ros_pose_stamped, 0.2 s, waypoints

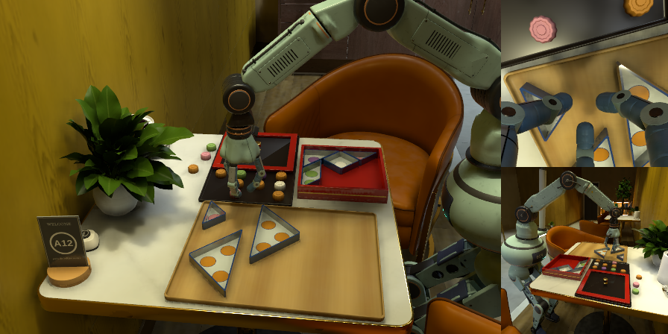R 542 202 838, 0 -1 -100, -81 58 -1, 27, tips 0 -22 146, 19 10 146, -18 11 146. Base. Camera 184 1243 1538, 26 -82 -50, -96 -29 -2
pose: {position: {x: 0.5421, y: 0.2021, z: 0.8384}, orientation: {x: 0.457, y: -0.889, z: 0.007, w: 0.001}}
gripper: {position: 0.0267}
thumb: {thumb_x: 0.0000, thumb_y: -0.0217, thumb_z: 0.1462}
index: {index_x: 0.0185, index_y: 0.0104, index_z: 0.1463}
middle: {middle_x: -0.0180, middle_y: 0.0111, middle_z: 0.1463}
base: {forward: 0.0000, left: 0.0000, turn_left: 0.000}

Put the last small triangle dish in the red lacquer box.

pose: {position: {x: 0.5666, y: 0.2313, z: 0.8394}, orientation: {x: 0.453, y: -0.891, z: 0.003, w: 0.001}}
gripper: {position: 0.0269}
thumb: {thumb_x: 0.0000, thumb_y: -0.0220, thumb_z: 0.1462}
index: {index_x: 0.0192, index_y: 0.0109, index_z: 0.1464}
middle: {middle_x: -0.0176, middle_y: 0.0109, middle_z: 0.1462}
base: {forward: 0.0001, left: 0.0000, turn_left: 0.000}
